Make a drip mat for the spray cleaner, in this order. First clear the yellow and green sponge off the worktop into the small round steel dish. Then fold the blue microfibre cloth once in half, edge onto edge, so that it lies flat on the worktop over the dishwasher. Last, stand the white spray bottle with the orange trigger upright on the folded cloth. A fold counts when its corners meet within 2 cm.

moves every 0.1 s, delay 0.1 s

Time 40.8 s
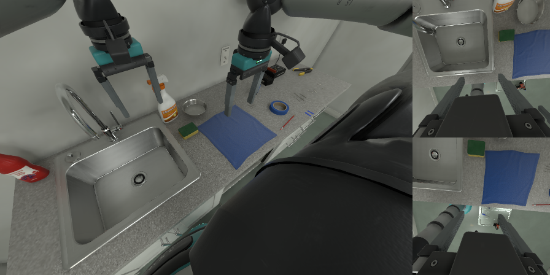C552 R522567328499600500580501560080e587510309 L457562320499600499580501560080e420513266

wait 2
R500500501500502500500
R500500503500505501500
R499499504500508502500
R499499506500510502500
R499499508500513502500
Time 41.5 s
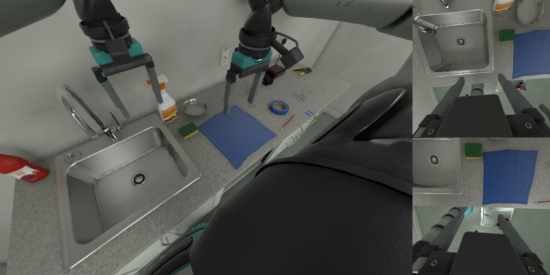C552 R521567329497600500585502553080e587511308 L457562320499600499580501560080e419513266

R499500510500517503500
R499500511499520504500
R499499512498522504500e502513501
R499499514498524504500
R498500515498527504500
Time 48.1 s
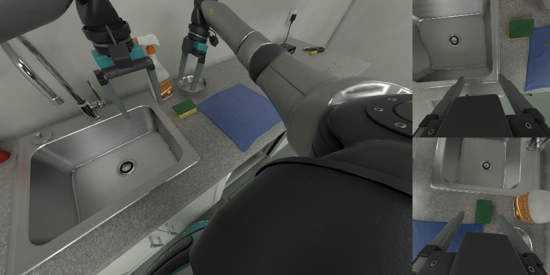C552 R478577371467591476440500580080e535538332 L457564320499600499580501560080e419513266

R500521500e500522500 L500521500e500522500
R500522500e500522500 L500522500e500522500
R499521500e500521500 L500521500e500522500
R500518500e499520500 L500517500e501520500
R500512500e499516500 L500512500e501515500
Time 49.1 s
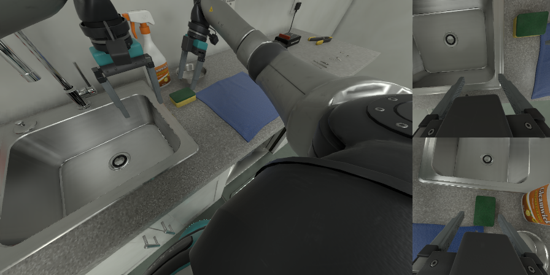C552 R478575371467591476440500580080e534539333 L457563320499600499580501560080e419514266

hold
R498511501
R495522502
R493530503
R493531504
R494528503
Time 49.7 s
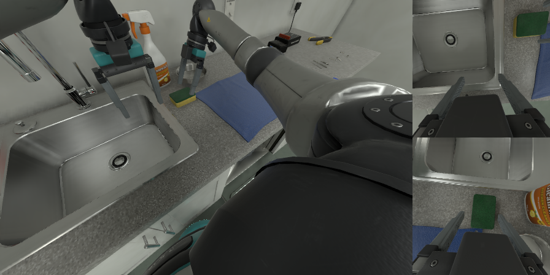C552 R476583372467591475440500580080e533541332 L457563320499600499580501560080e419514266

R496521502
R498511501
hold
hold
R500500500500500500460
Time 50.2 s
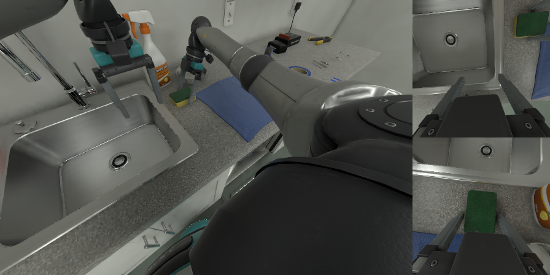C552 R474593373467591475440500580080e530544331 L457563320499600499580501560080e419514266

hold
hold
hold
hold
hold
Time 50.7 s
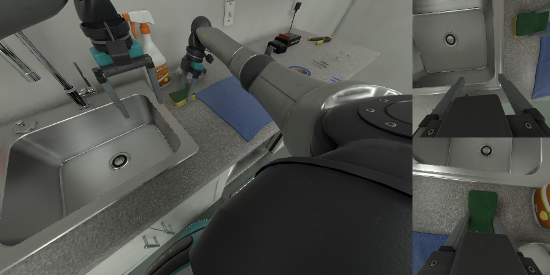C552 R474593373467591475440500580047e530544331 L457563320499600499580501560080e419514266

R500501500500500500495
hold
hold
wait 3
R501488501500503500500
R502475501500506500500
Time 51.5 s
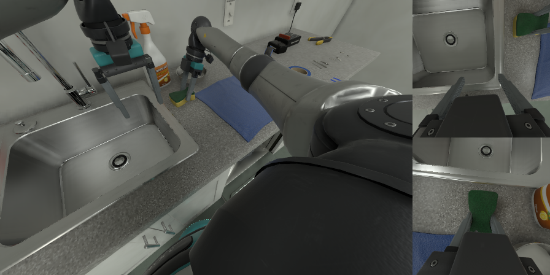C552 R474592373467591475440500580039e530544331 L457563320499600499580501560080e419514266

R503462504500509501500
R503458506500513501500
R503468512500516501500
R504483516500518501500
R504494519500518502500
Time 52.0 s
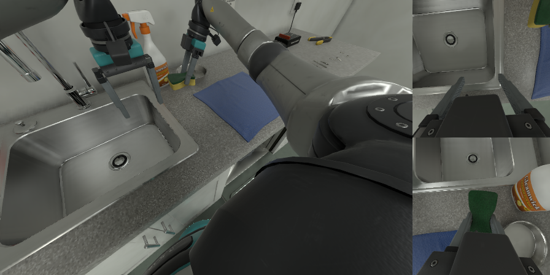C552 R476575377462591484460499592039e535539333 L457563320499600499580501560080e419514266

R504498520500518502500
R504501521500519501500
R504501521500519501500
R504501521500518502500
R504501521500518502500
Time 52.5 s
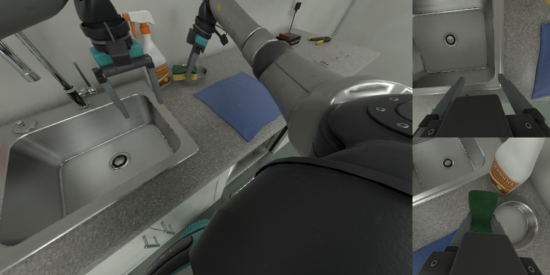C552 R478574388456590498494499600039e537538333 L457563320499600499580501560080e419514266

R504501521500518501500
R504500521501519501500
R505500521501519501500
R506501521500519501500
R505501521500518502500
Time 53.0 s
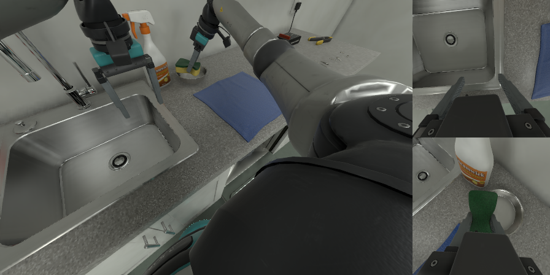C552 R481574399456589514528499596039e537537333 L457563320499600499580501560080e419514266

R504501521501518502500
R505500520501518501500
R505501519500517501500
R504501515500513501500
R503500510500509501500
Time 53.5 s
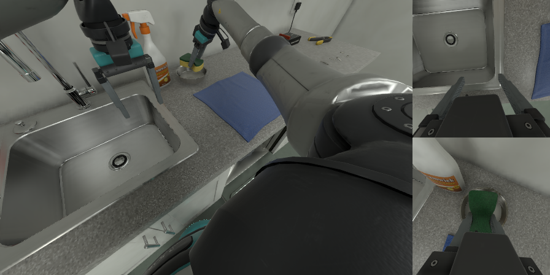C552 R483575410460588527557500582039e535536333 L457563320499600499580501560080e419514266

hold
R500500501
hold
hold
R499508501
R498516502
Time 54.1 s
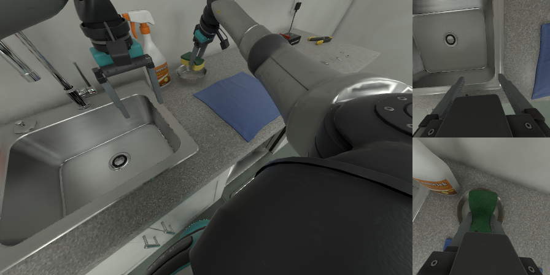C552 R483575412461587530562500579039e533535333 L457563320499600499580501560080e419514266

R497523502
R497523502
R498520502
R499515501500501500533
R499508501
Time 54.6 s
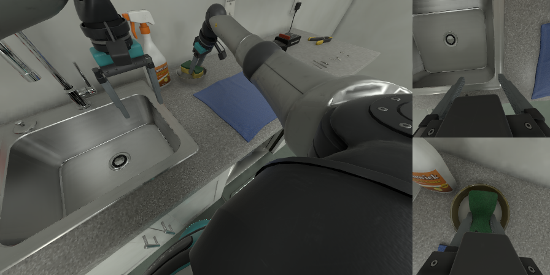C552 R482585413461587529562501579039e531538333 L457563320499600499580501560080e419514266

hold
hold
hold
hold
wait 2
R503489497 L504501500501502500500
